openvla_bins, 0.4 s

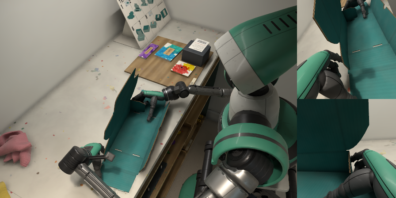R -47 55 1214, -58 81 -3, -82 -58 4, 69, tips 37 -13 121, 15 100 125, 6 43 74, -10 40 66, -21 39 59. L -170 237 987, 16 71 69, 0 70 -72, 71, tips 16 12 123, 15 -106 123, 6 -44 74, -9 -40 66, -21 -39 60. Base. Camera 906, 2 -72 -70

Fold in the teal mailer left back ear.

128 128 128 128 128 128 143 128 128 128 128 128 128 128 128 128 128 128 128 128 128 128 161 124 142 129 96 175 190 128 128 128 128 128 128 128 128 128 128 128 128 128 128 128 128 128 128
